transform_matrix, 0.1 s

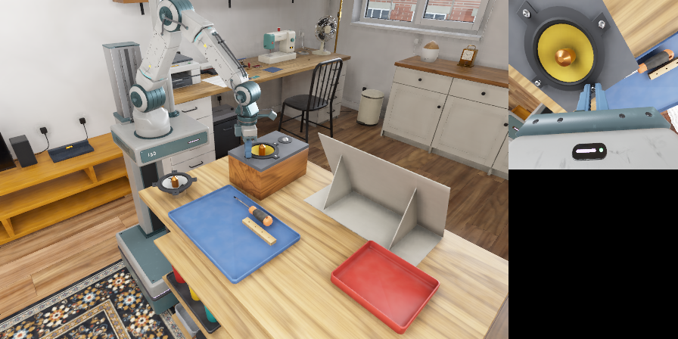R 528 175 159, 0 0 -100, 87 -49 0, 8. Base. Camera 1314 -453 718, -65 54 -53, 64 77 0
matrix: 0.492 0.870 -0.001 0.528 0.870 -0.492 -0.001 0.175 -0.001 0.000 -1.000 0.159; gripper: 0.008
base: 0.000 0.000 0.000

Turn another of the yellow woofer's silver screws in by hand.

matrix: 0.786 0.618 0.000 0.527 0.618 -0.786 -0.002 0.176 -0.001 0.002 -1.000 0.161; gripper: 0.007
